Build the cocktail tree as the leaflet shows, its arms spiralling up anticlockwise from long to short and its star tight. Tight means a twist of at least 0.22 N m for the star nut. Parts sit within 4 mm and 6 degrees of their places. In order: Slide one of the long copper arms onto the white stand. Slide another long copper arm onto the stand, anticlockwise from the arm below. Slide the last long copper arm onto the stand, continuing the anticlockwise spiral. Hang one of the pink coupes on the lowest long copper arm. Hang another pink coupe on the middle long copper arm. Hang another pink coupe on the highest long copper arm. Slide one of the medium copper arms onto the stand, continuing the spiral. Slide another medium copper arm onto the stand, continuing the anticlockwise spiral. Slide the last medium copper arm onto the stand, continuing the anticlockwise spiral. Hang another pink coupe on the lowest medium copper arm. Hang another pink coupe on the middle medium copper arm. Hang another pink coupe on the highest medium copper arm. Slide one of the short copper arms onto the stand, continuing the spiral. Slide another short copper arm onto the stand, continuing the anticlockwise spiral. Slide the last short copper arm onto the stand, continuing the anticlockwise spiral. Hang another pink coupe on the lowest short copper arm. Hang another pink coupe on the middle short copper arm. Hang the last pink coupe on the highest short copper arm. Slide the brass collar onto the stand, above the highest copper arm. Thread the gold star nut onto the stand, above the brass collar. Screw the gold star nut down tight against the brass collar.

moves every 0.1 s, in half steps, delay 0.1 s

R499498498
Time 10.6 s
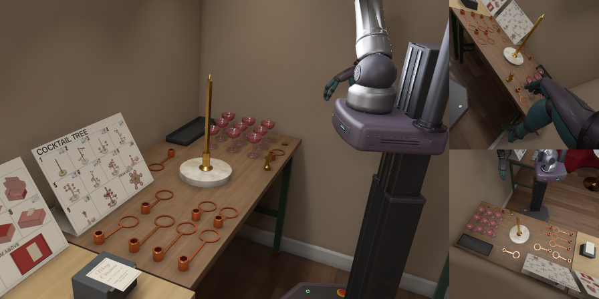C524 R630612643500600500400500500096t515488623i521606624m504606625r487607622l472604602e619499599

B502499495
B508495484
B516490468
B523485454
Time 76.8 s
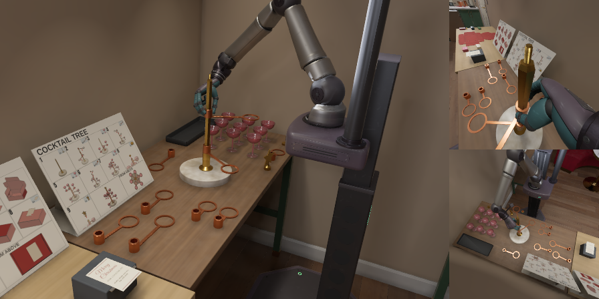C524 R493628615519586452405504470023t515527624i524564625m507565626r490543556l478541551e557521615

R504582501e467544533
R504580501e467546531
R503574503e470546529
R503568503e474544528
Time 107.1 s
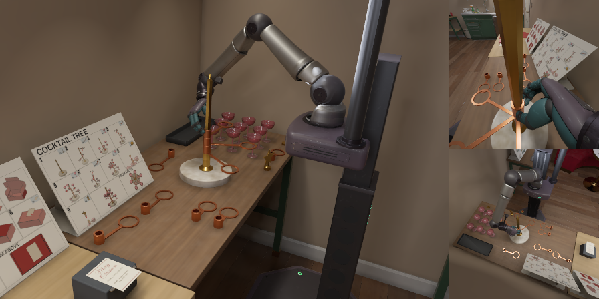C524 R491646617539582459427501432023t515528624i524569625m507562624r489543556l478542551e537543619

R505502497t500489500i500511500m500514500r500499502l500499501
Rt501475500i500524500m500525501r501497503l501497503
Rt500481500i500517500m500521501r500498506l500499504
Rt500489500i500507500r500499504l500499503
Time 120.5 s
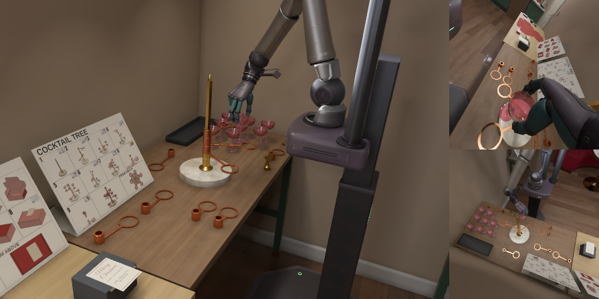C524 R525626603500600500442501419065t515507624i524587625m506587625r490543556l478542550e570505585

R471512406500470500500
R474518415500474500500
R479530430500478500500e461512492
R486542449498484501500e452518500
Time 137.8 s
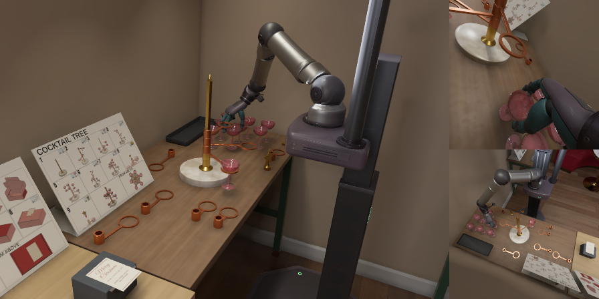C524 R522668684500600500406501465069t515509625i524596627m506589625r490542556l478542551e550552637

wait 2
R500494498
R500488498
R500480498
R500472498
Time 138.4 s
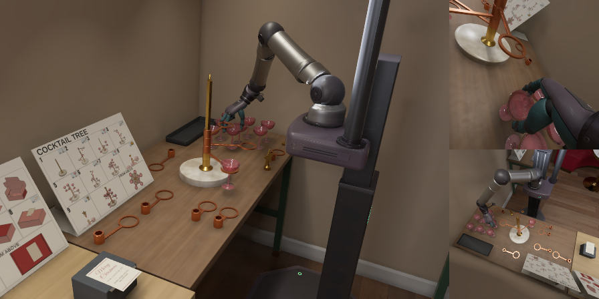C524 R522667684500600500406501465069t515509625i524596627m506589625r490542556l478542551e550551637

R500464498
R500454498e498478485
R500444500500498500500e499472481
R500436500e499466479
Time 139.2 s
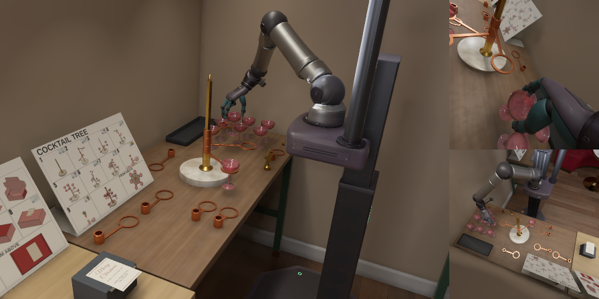C524 R522648684500600500407500464069t515509625i524596627m506589625r490542556l478542551e551541631

R527422458498494500500
R535434445498492500500
R544446435498490500500
R548458428500490500500e521448452
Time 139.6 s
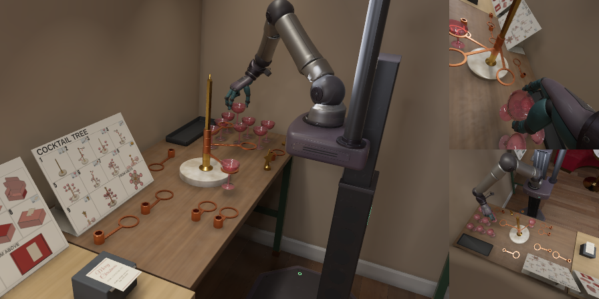C524 R527636677500600500408500460069t515509625i524596627m506589625r490542556l478542551e555530624

R548466426500490500500e521452452
R549470424500490500500e520454454
R549470424498488500500
R547470423498488500500
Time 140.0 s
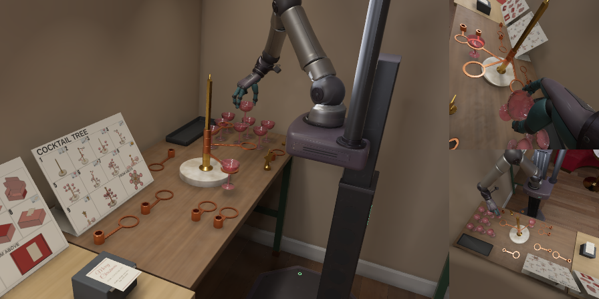C524 R536629663500600500411500454069t515509625i524596627m506589625r490542556l478542551e560519613

R540474417498488500500
R531478413500488500500
R521482408500488500500
R511486408500488500500
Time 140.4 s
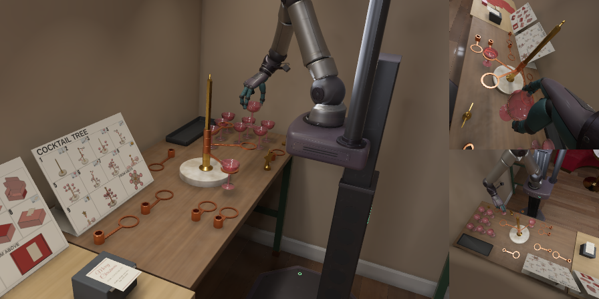C524 R541626648500600500415500448069t515509625i524596627m506589625r490542556l478542551e565512604

R501490407498488500500
R491494407498488500500
R484498409498488500500
R481502413500488500500
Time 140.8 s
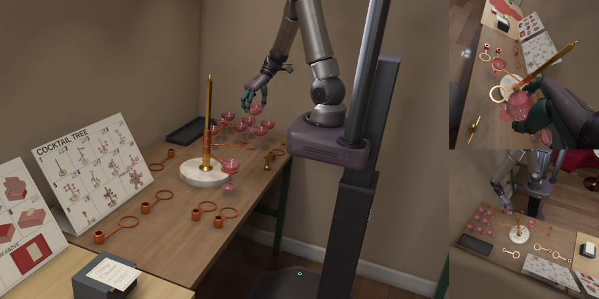C524 R540625633500600500419500442069t515509625i524596627m506589625r490542556l478542551e569507595

R483504421500490500500
R485508430500492500500e506492469
R489516446500494500500
R491526463500494500500
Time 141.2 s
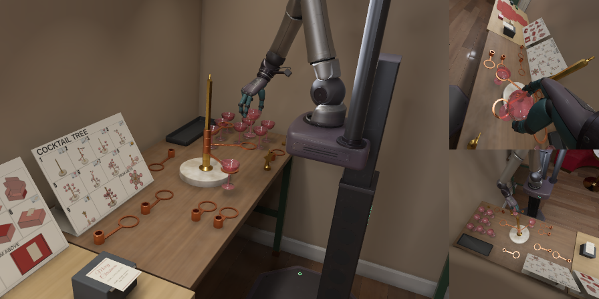C524 R537626622500600500422500438069t515509625i524596627m506589625r490542556l478542551e571505591

R495530478
R499530489
R501524494
R501516496
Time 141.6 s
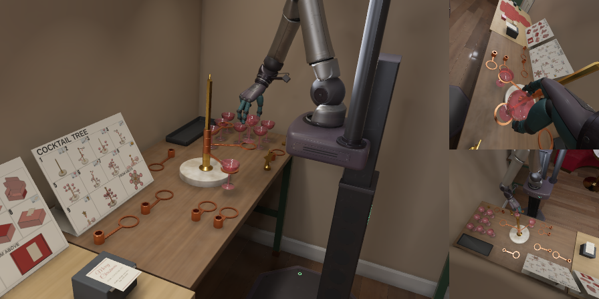C524 R536631618501600500423501436069t515509625i524596627m506589625r490542556l478542551e569506591

R500508498
hold
hold
hold
hold
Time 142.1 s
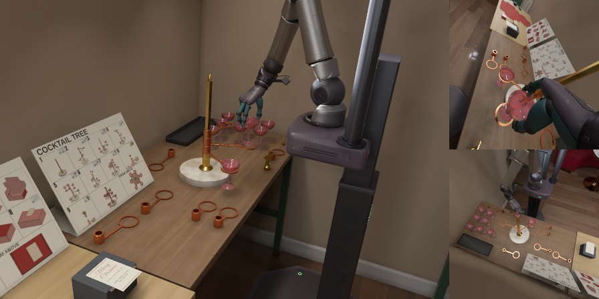C524 R536633617500600500423500436069t515509625i524596627m506589625r490542556l478542551e567507593

hold
R504500501
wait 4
R500498502498500500500
R499498506497500497500
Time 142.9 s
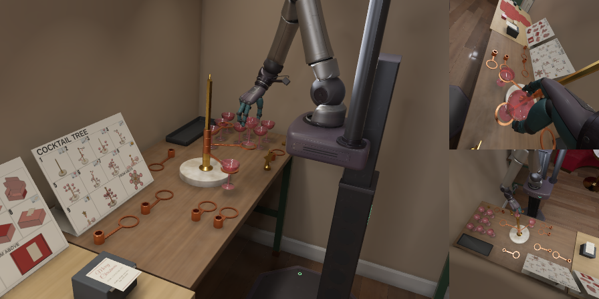C524 R536633618500600500423500436069t515509625i524596627m506589625r490542556l478542551e567507593

R498500508495500497500
R498502508495500495500
R499504506
R501508502
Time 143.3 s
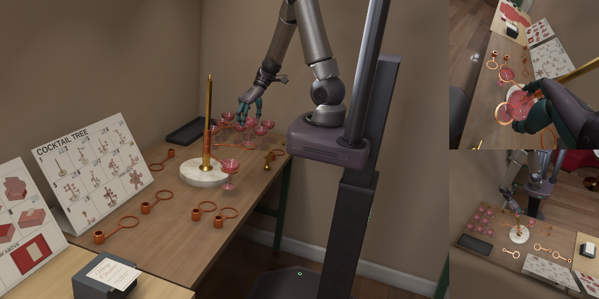C524 R535633619503600497423501436069t515509625i524596627m506589625r490542556l478542551e565508594

R502510499
R502512499
R502512499
R502512500
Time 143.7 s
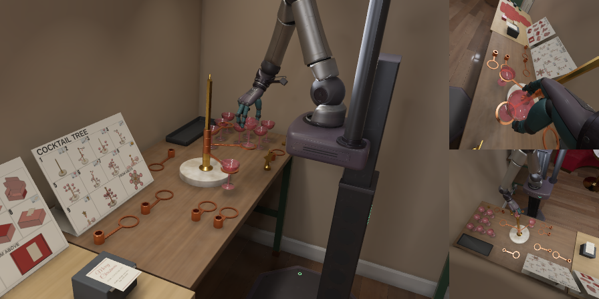C524 R535635619503600497423501436069t515509625i524596627m506589625r490542556l478542551e563509596

R502512500
R502514500
R502516499
R502518499
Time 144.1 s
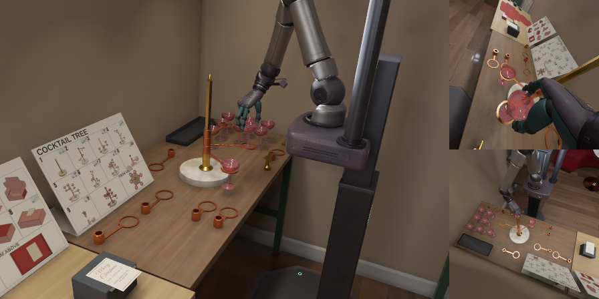C524 R535638619503600497423501436069t515509625i524596627m506589625r490542556l478542551e562510597

R502520499
R502520499
R502514500
hold
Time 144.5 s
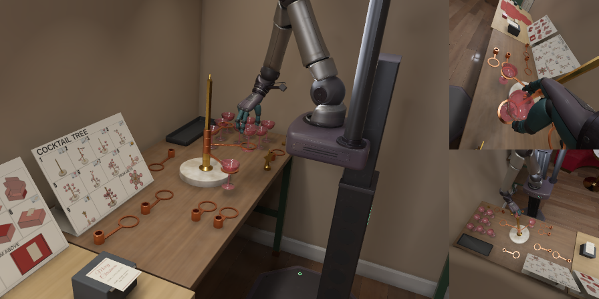C524 R535641619503600497423501436069t515509625i524596627m506589625r490542556l478542551e560512600

hold
hold
R502504499
R502510499
R502518499
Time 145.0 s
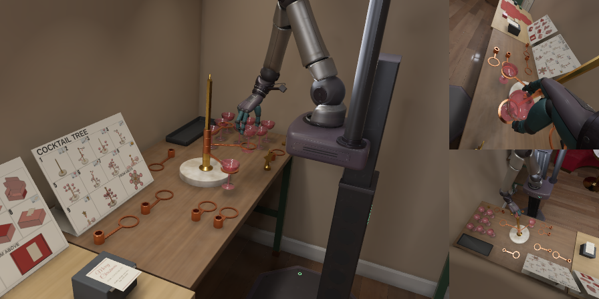C524 R535642619503600497423501436069t515509625i524596627m506589625r490542556l478542551e560513601

R502526499
R502536499e475526525
R504542499
R504542501
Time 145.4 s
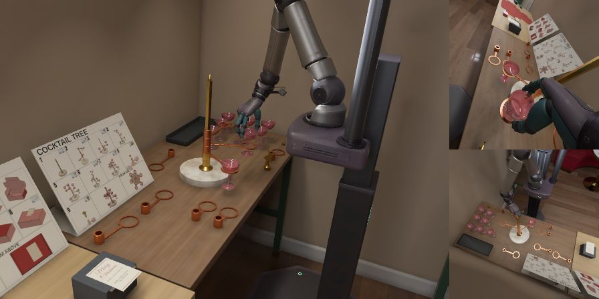C524 R536647619503600497423501436069t515509625i524596627m506589625r490542556l478542551e556517605

R502538500
R502528500
R502520500
R500512498
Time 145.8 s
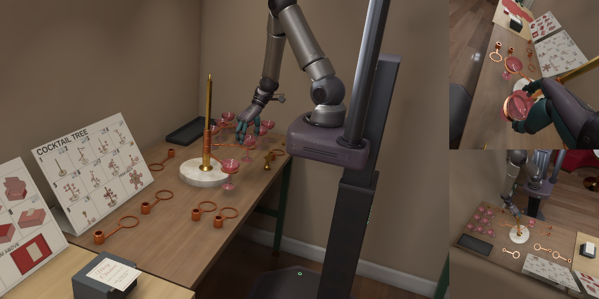C524 R536653619504600497423501436069t515509625i524596627m506589625r490542556l478542551e553520609

R500510498
R500506498
R500504500
hold
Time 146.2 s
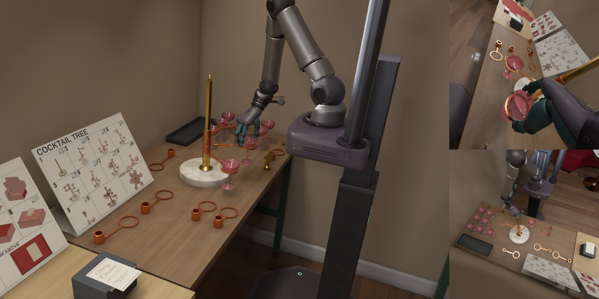C524 R536655619503600497423501436069t515509625i524596627m506588625r490542556l478542551e552522610

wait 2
R502500499t499506500m500494500
Rt500502500m500498500
Rt500499500i500501500m500501500
Rt500497500i500503499m500503500
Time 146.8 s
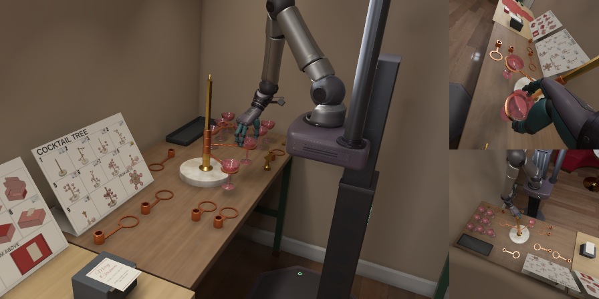C524 R536655619503600497423501436070t515508625i524597627m506589625r490542556l478542551e552522611

Rt500495500m500505500
Rt500487500i500505499m500514500r500500503l500500503
Rt500487500i500508498m500511500r500499504l500499503
Ri500508498r500500505l501498506
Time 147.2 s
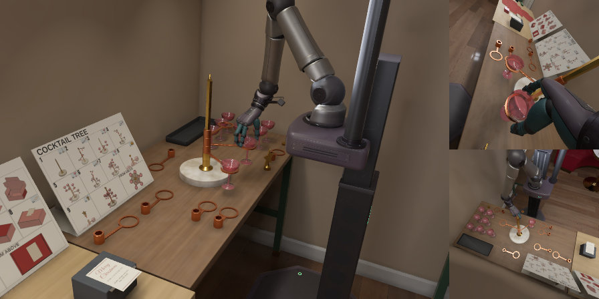C524 R536656619503600497423501436085t515498625i524598627m506598625r490542558l478541552e552522611

Ri500506498r500500504l501499503
Ri501500500r500500503l500500503
Rt500499500i500498500r500500502l500500502
Rr500500502
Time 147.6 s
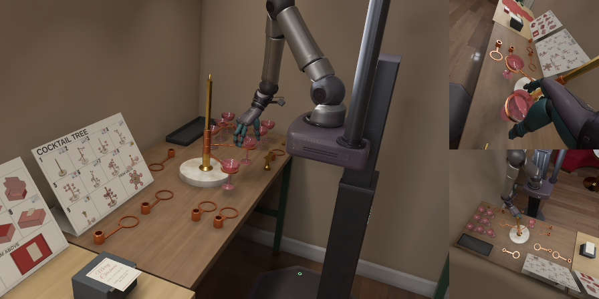C524 R536656619503600497423501436095t515493624i524603625m506602625r490542563l478540557e552522611

hold
Rl500500501
Rr500499501
R500496500
R500490498l501499501
R500476498501500502500r500499501
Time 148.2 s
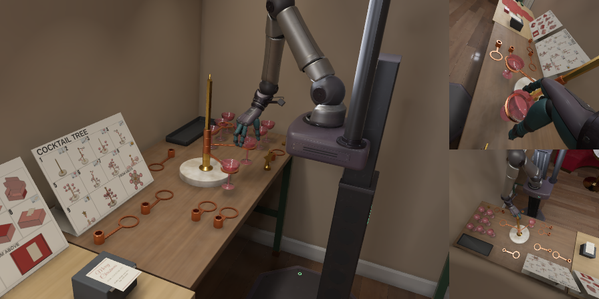C524 R536655619503600497423501436093t515492624i523597627m506602625r490541565l478540559e552522611

R503460497
R502440500503500503500
R501424502503502503500
R494418517503506503500
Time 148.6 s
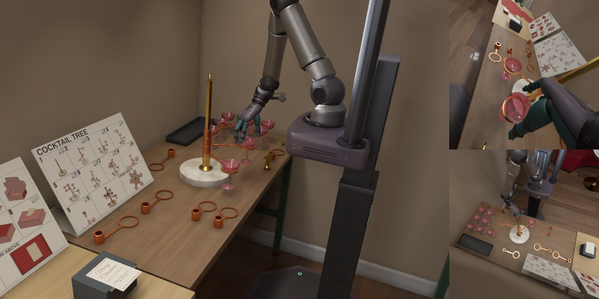C524 R535648619502600498423501436093t515492624i523597627m506602625r490540566l479539560e558515604

R486422540503512503500e534466455
R473440565501518502500e514486479
R464462586500524502500e493506504
R458482599500526500500
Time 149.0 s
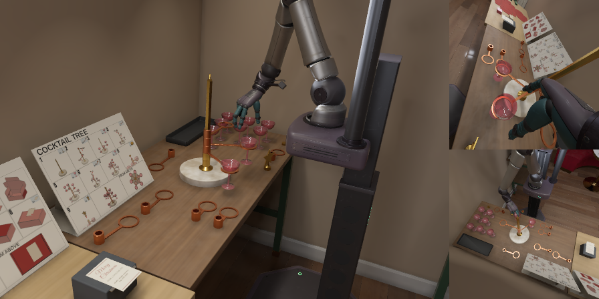C524 R532636626500600500418500442093t515492624i523597627m506602625r490540566l479539560e562511599

R458490607500528500500
R458494607500528500500
R460496605502530500500
R459498603502530500500
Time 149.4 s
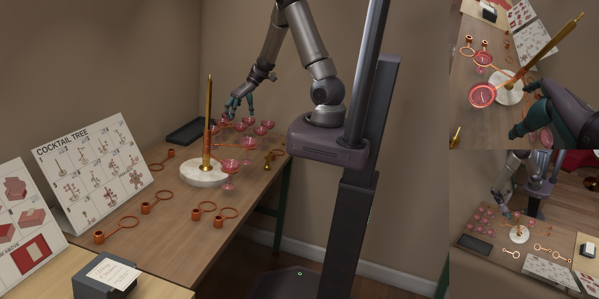C524 R526634642501600499411500454093t515492624i523597627m506602625r490540566l479539560e558515604

R457500603502528500500
R451504601501528502500
R446508598501528502500e465546539
R441514592502528500500
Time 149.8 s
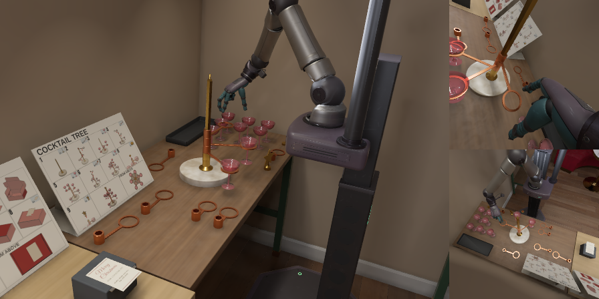C524 R517635662500600500404500472093t515492624i523597627m506602625r490540566l479539560e553523612

R438518587502528500500
R437526583502526500500
R440536582502526500500
R444550574502524500500
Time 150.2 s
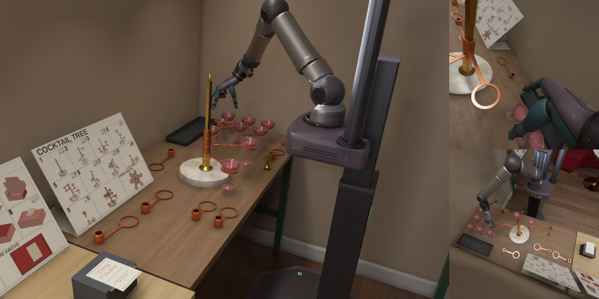C524 R508638675501600500401501486093t515492624i523597627m506602625r490540566l479539560e548530617

R450568566502522500500
R463580548501516502500e471578542
R474586530501510502500
R486582515
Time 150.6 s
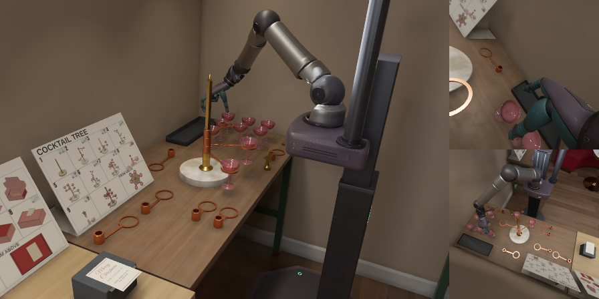C524 R499648687501600500400501499093t515492624i523597627m506602625r490540566l479539560e543542624

R495572505
R500556500
R502538499
R502522499
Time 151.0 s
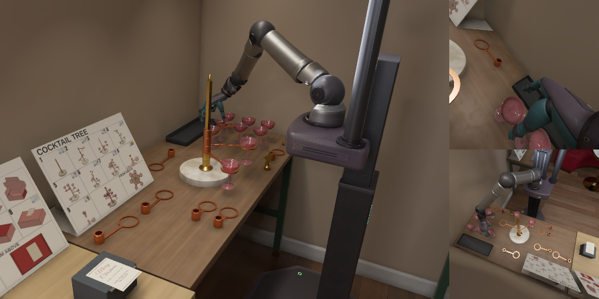C524 R497661689500600500400500501093t515492624i523597627m506602625r490540566l479539560e541551629

hold
hold
hold
R503504497
R503508497
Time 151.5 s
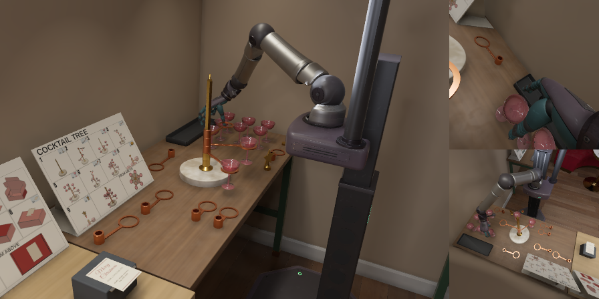C524 R497664690500600500400500501093t515492624i523598627m506602625r490540566l479539560e541553630

R505516497
R505522497
R505528497
R503528497
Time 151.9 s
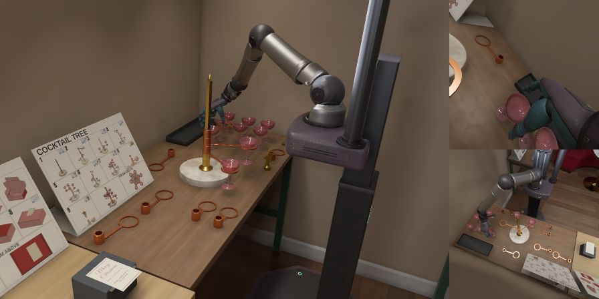C524 R497667689500600500400500501093t515492624i523598627m506602625r490540566l479539560e541555631

R501522496
R500514498
R502508499
hold
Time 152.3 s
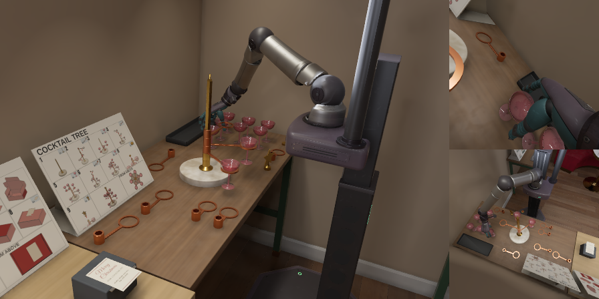C524 R497671689500600500400500501093t515492624i523598627m506602625r490540566l479539560e541557632

hold
hold
Rt500505500i500502499m500495500
hold
Rt500505500m500495500
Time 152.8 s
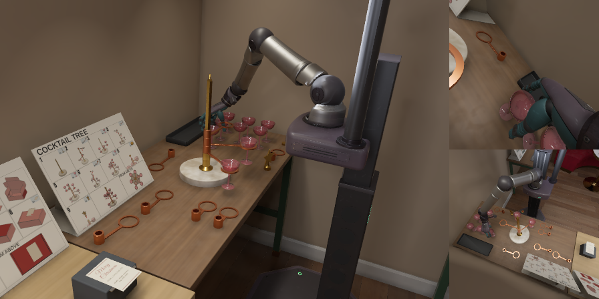C524 R498671689500600500400500501088t515495625i523597627m506599625r490540566l479539560e541557633

Rt500504500i501505498m500495500
Rt500505500i501508498m500495500
Rt500505500m500495500
Rt500504500m500495500
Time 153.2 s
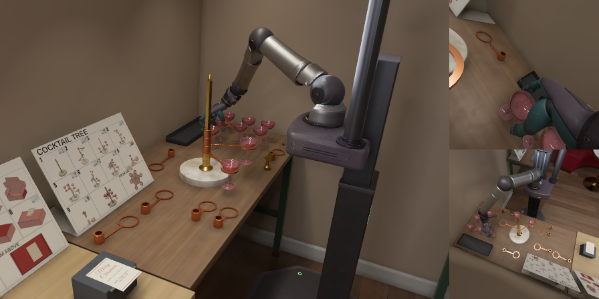C524 R498671689500600500400500501080t515502625i524602626m506592625r490540566l479539560e541557633

Rt500504500m500495500
Rt500504500m500495500
Rt500504500m500495500
Rt500499500m500499500
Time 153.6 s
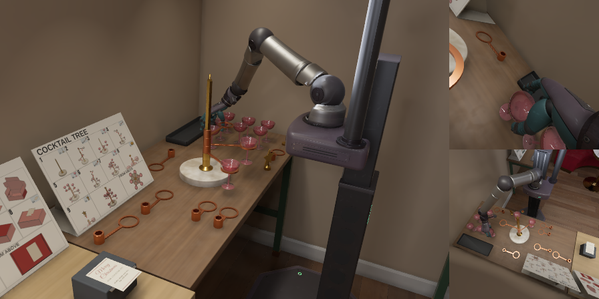C524 R498671689500600500400500501076t515505624i524604625m506588625r490540566l479539560e541557633

Rt500504500i500498501m500498500l500500499
Rt500509500i499496501m500496499r500500497l500500498
Rt500512500i499495502m500495500l501500497
Rm500494499r500500497
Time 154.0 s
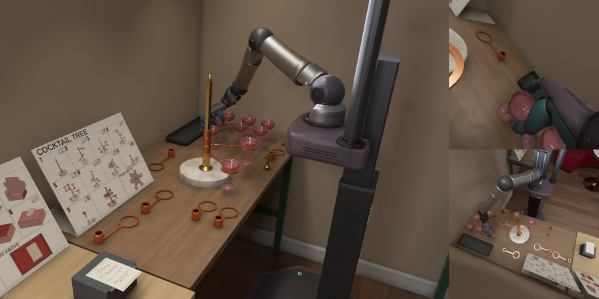C524 R498671689500600500400500501073t516507624i524601626m506589625r490540564l479539558e541557633

Rt500510500i500496501m500491499r500500497l501501497
Rt500508500
Rr500500497l500500498
Rt499509500m500490499r500501497l500500498
hold
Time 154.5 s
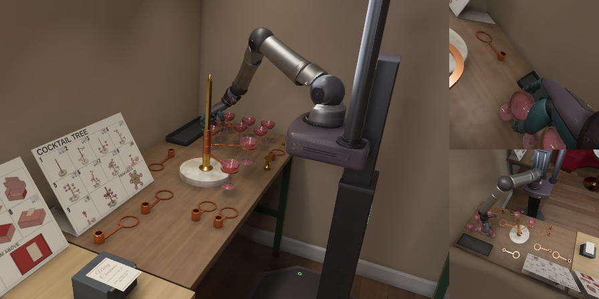C524 R498671689500600500400500501069t516508625i523595627m506589625r490540560l479539555e541557633

Rm500491499r500501497l500501498
hold
hold
R500498498r500501499l500501499
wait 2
R500492498r500501499l500501499
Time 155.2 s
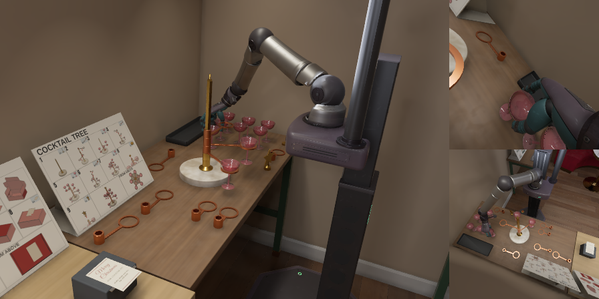C524 R497671689500600500400500501069t515508625i523595627m506588625r490542557l478541552e541557633

R501486496
R501478496
R503472497e495486488
R502460499
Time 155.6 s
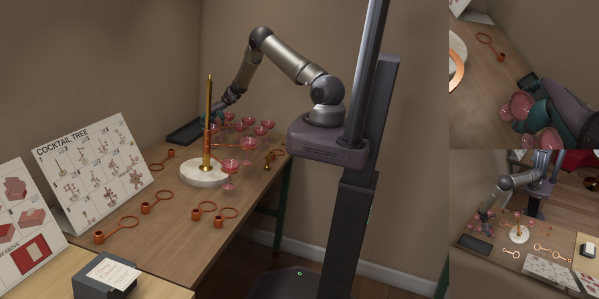C524 R497669689500600500400500501069t515508625i523595627m506588625r490543556l478542551e541556632

R502450499500498500500
R500442498
R502436499
R504426501500498500500
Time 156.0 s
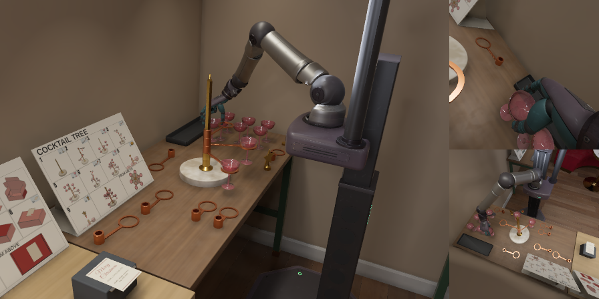C524 R498661689500600500400500500069t515508625i523595627m506588625r490543556l478542551e541551629

R504416501
R504410499500496500500
R500406498e506456470
R500404498e504458468
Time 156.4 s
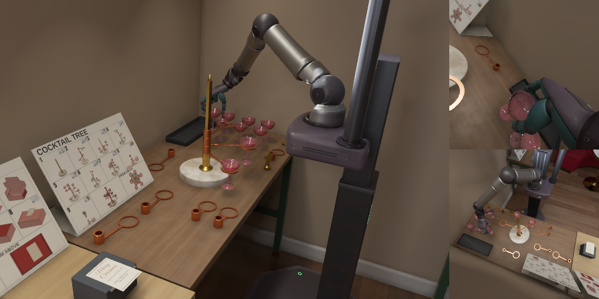C524 R498645689500600500400500499069t515508625i523595627m506588625r490543556l478542551e544541625

R501404496498498500500
R504404491498496500500
R508406486
R513412472500494500500
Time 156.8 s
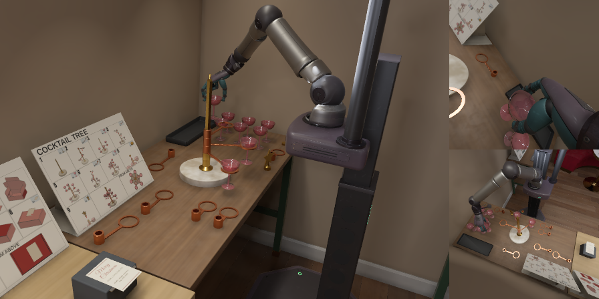C524 R498631688500600500400500497069t515508625i523595627m506588625r490543556l478542551e545536621

R517422457500494500500
R526442441500492500500
R531458429500492500500e520448445
R535476418500490500500
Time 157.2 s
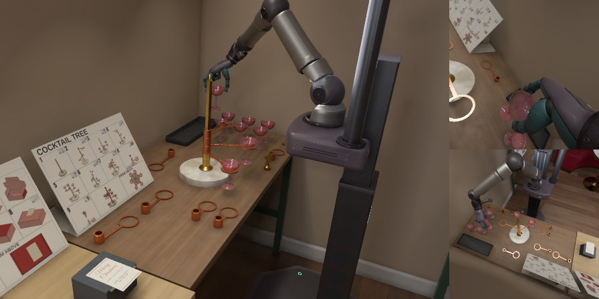C524 R501619681500600500400500493069t515508625i523595627m506588625r490543556l478542551e549526614

R536488414500490500500
R536496414498492500500
R535500418499492498500
R534502424500492498500
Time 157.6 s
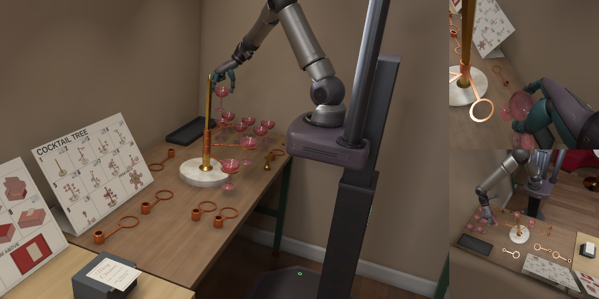C524 R508617666500600500401500488069t515508625i523595627m506588625r490543556l478542551e555516603

R532504432500492500500
R527512443
R520522456498496500500
R513528472
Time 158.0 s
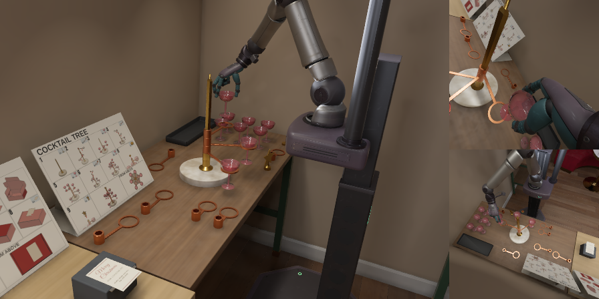C524 R512619656500600500401500484069t515508625i523595627m506588625r490543556l478542551e558513598

R508528484
R506522491
R503516495
hold
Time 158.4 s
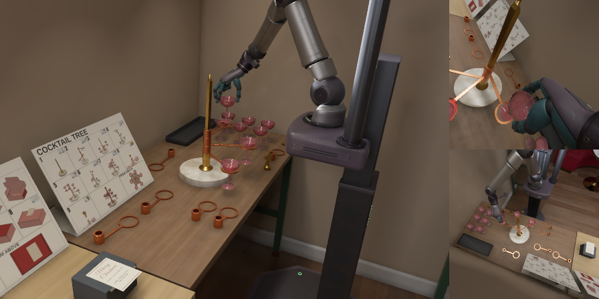C524 R513624653501600500401500484069t515508625i523595627m506588625r490543556l478542551e558513599

hold
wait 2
R502500500498500500500
R500500500496500501500
R500504500
